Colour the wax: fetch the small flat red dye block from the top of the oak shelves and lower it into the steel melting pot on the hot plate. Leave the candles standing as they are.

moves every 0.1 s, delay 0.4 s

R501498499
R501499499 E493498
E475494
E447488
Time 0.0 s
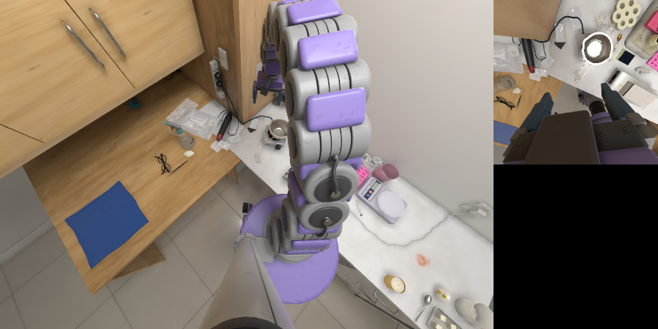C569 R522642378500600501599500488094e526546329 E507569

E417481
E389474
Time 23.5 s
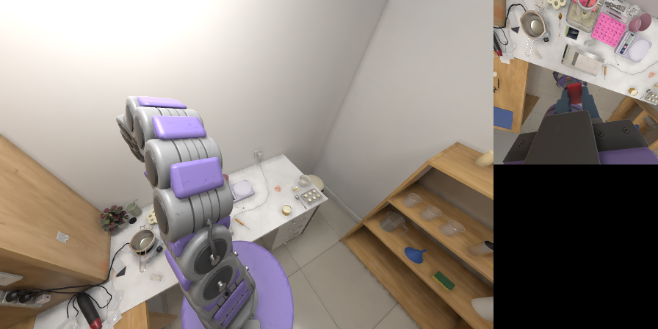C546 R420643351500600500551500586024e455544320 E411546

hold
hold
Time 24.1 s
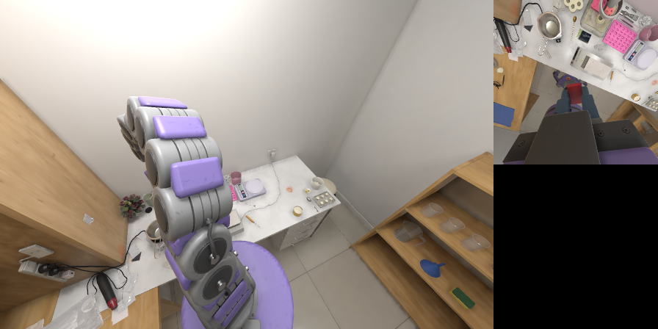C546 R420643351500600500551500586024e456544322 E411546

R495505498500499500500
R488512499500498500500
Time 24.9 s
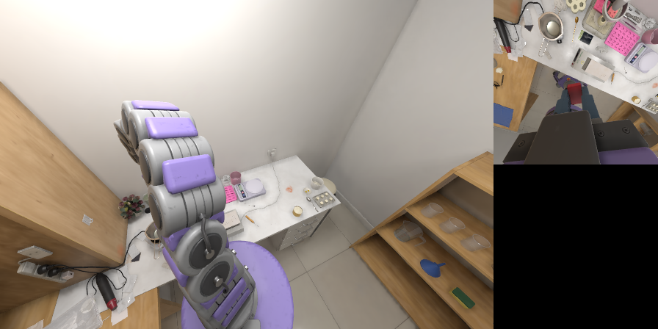C546 R414650351501600499548501588024e447550325 E411546

R473542499501495501500
R474542499501496501500
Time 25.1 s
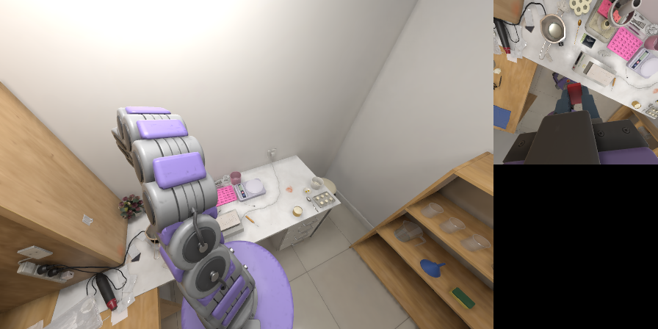C546 R409656351501600499545500589024e443553326 E411546

R474542499501496502500
R475543499501496502500
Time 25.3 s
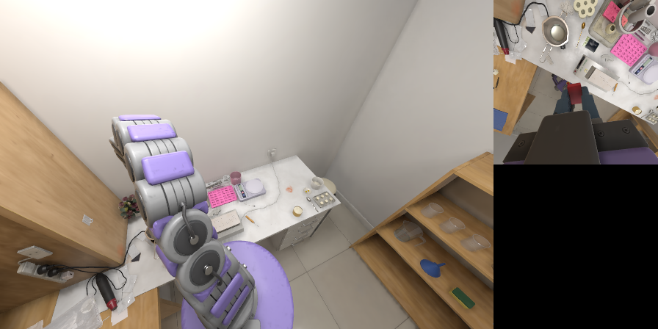C546 R403665352501600499543500590024e436559328 E411546

R475543499501497501500
R476543498501497501500
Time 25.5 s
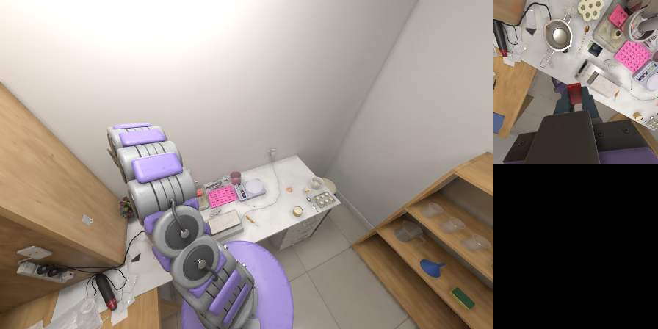C546 R395677352501600499539500592024e424571331 E411546

R476543499502497502500
R476543499502497502500
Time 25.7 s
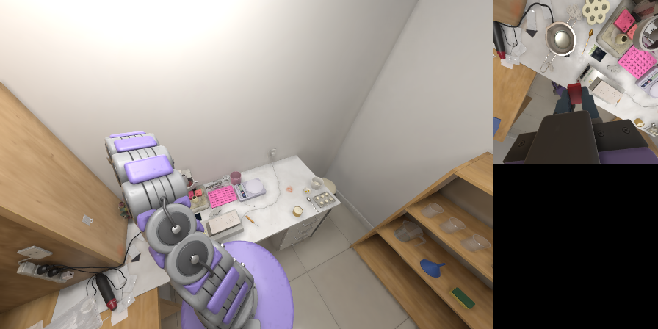C546 R391684352501600499537501593024e421575332 E411546

R478545498501497501500
R478543499501497501500
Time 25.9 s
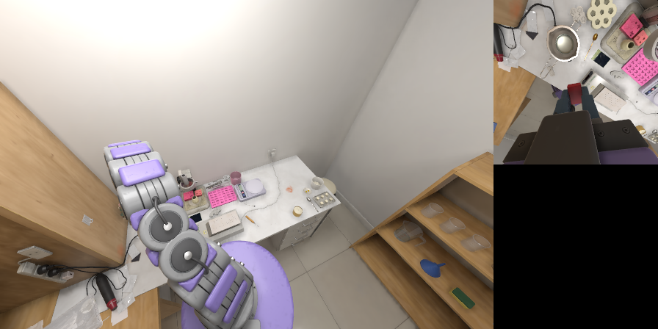C546 R385694352501600499535501594024e414584332 E411546

R481539498501497501500
R484533499
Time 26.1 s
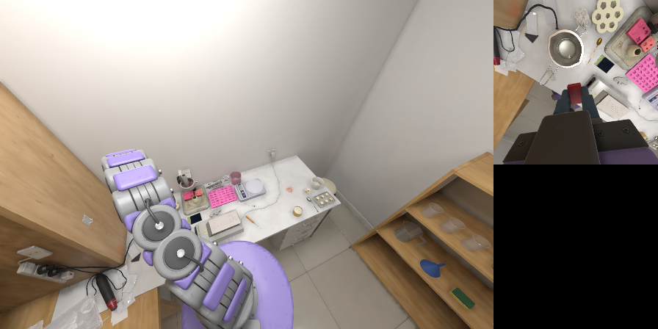C546 R380704352501600499532500595024e408593332 E411546

R488525499501499501500
R491518499501499501500
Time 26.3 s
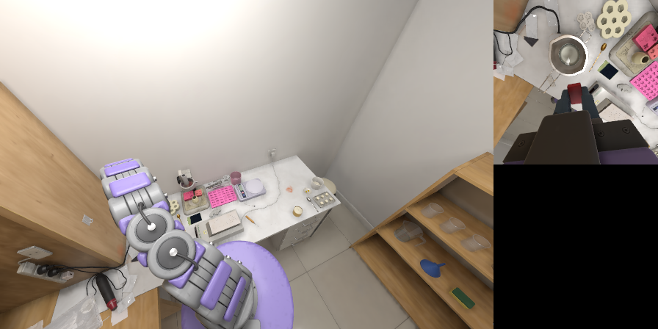C546 R373717352501600499530501595024e399608331 E411546

R495508499
hold
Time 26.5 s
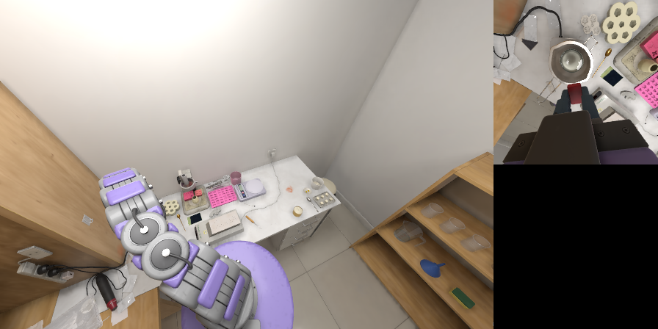C546 R369725351501600499528500596024e395616329 E411546

R502499499
hold
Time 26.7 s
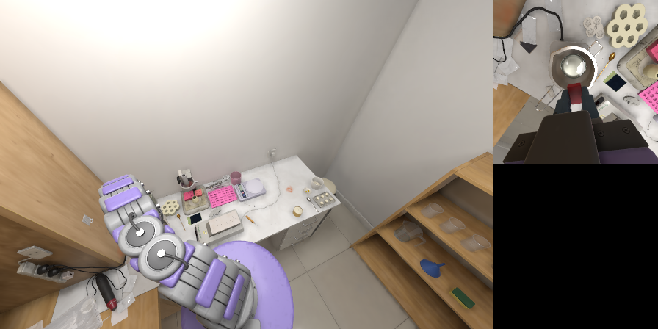C546 R367730351501600500527500596024e394619329 E411546

hold
hold
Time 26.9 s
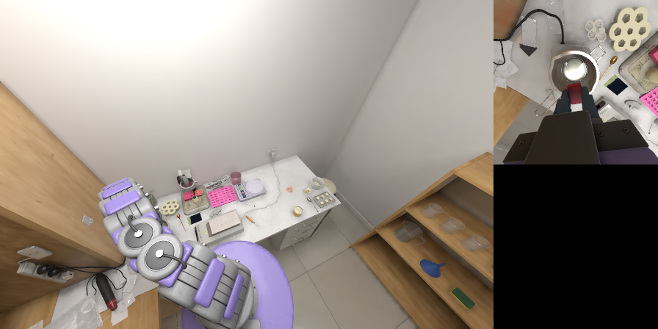C546 R365732351500600500527500596024e393621328 E411546

R499506499
R497515499
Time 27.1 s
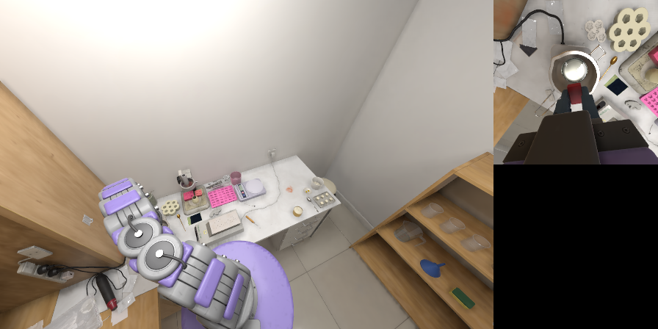C546 R365732351500600500527500596024e393621328 E411546

R497522500
R497525501
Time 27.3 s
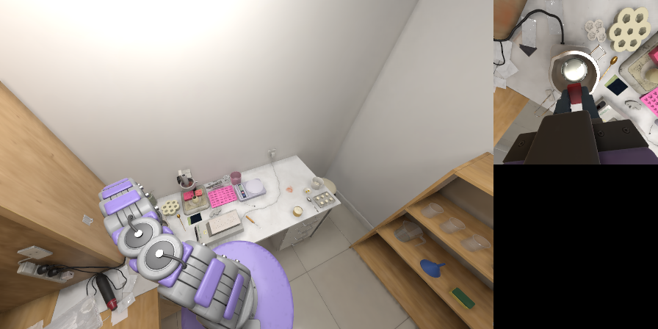C546 R366732351500600500527500596024e393621328 E411546

R499531499
R500534498
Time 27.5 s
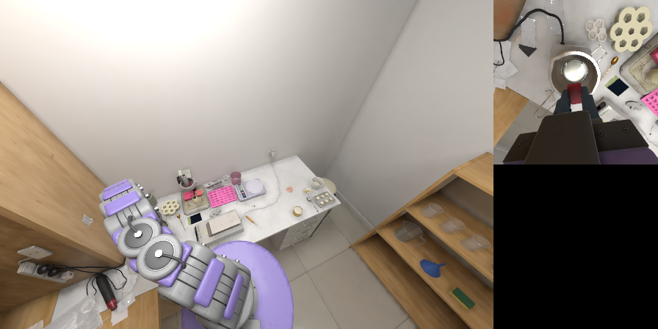C546 R365736351501600500527500596024e391625328 E411546

R500531499
R501526499
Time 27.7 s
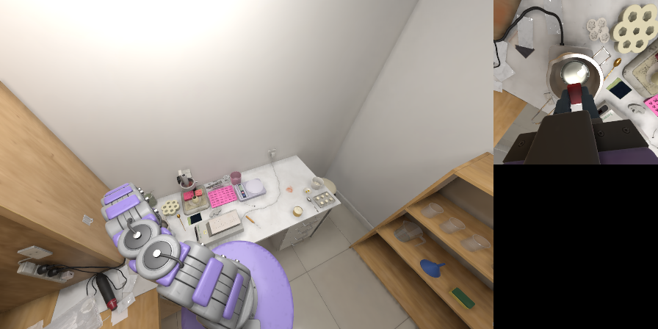C546 R364742352501600500527500596024e390631328 E411546

R501520499
R501516499
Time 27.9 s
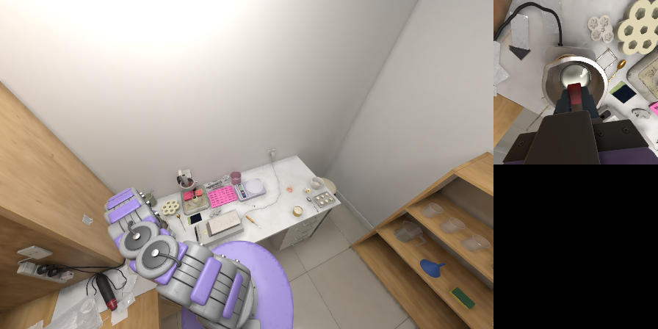C546 R364750352501600500527500596024e389639327 E411546

R500509499
R500504499
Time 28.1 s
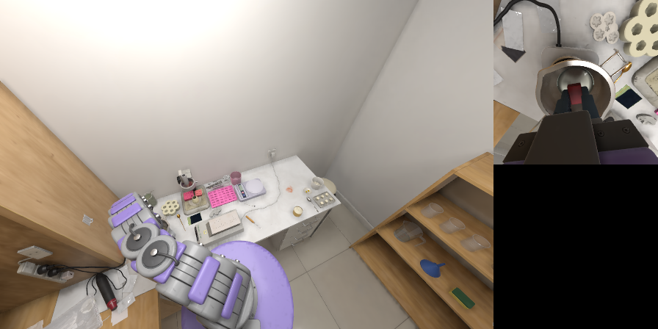C546 R364755352501600500527500596024e389643327 E411546

R500501499
hold
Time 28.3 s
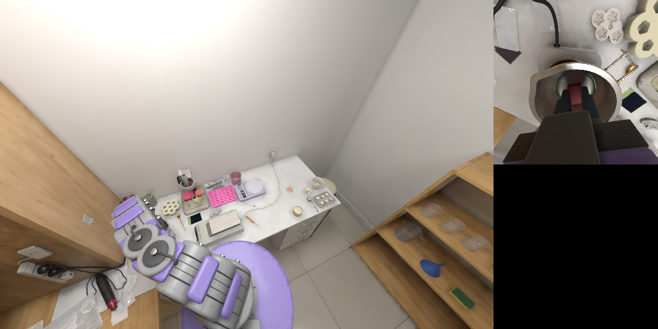C546 R364761352501600500527500596024e389649327 E411546

hold
hold
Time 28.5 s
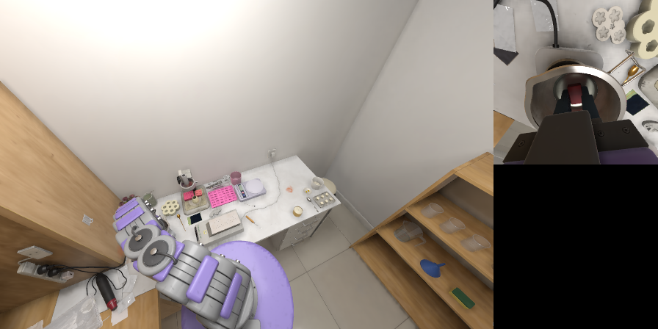C546 R364762352500600500527500596024e389650327 E411546

R501499499500500500514
R501499499500500500512
